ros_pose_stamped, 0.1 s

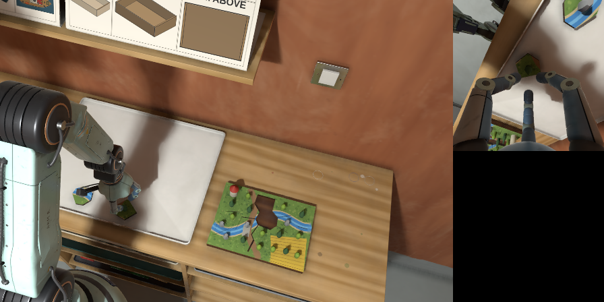R 330 6 82, 0 0 -100, 99 11 0, 31, tips 0 -23 146, 20 12 146, -20 12 146. Base. Camera -83 -381 1200, 51 10 -85, 27 -96 4
pose: {position: {x: 0.3297, y: 0.0062, z: 0.0818}, orientation: {x: -0.666, y: -0.746, z: 0.000, w: 0.000}}
gripper: {position: 0.0306}
thumb: {thumb_x: 0.0000, thumb_y: -0.0230, thumb_z: 0.1465}
index: {index_x: 0.0204, index_y: 0.0116, index_z: 0.1463}
middle: {middle_x: -0.0203, middle_y: 0.0119, middle_z: 0.1463}
base: {forward: 0.0000, left: 0.0000, turn_left: 0.000}

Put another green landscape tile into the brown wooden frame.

pose: {position: {x: 0.3292, y: 0.0067, z: 0.0693}, orientation: {x: -0.666, y: -0.746, z: 0.000, w: 0.000}}
gripper: {position: 0.0308}
thumb: {thumb_x: 0.0000, thumb_y: -0.0231, thumb_z: 0.1462}
index: {index_x: 0.0205, index_y: 0.0116, index_z: 0.1463}
middle: {middle_x: -0.0204, middle_y: 0.0120, middle_z: 0.1463}
base: {forward: -0.0001, left: 0.0000, turn_left: 0.000}
